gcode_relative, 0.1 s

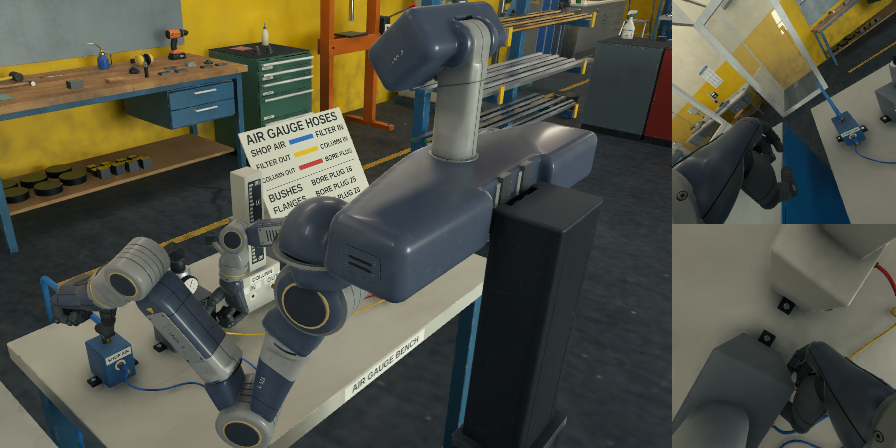R 607 38 35, 9 76 -65, -8 -64 -76, 0, tips 14 36 105, 19 56 107, 7 45 63, -10 42 56, -22 42 51. L 467 360 273, 25 5 -97, -95 -17 -26, 12, tips 17 -28 107, 18 -66 108, 7 -44 74, -10 -40 66, -21 -39 59. Base. Camera -361 689 850, 60 -68 -43, -75 -67 1

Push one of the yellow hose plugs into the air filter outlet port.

T1 G91 G1 X-1.4 Y0.0 Z-0.5
T2 G91 G1 X0.0 Y0.0 Z0.0 A0.0 B0.0 C0.0 S11.9
